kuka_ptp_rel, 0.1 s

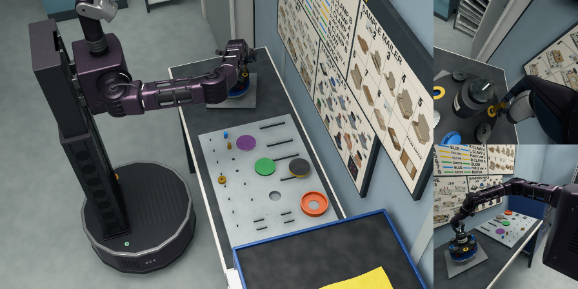R joints 94 18 -105 82 -95 41 -163, 567 63 144, 0 0 -100, 63 78 0, 3, tips 13 27 104, 13 49 106, 6 38 54, -9 36 48, -18 35 44. Torso joints 590. Base. Camera 131 -1399 1577, 12 61 -78, 96 -28 -7

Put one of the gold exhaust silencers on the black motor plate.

PTP_REL {A1 -0.09, A2 -0.01, A3 -0.03, A4 -0.04, A5 -0.09, A6 -0.07, A7 0.01}
GRIP(0.0)
SET_index({index_x 0.8, index_y -1.0, index_z -0.3})
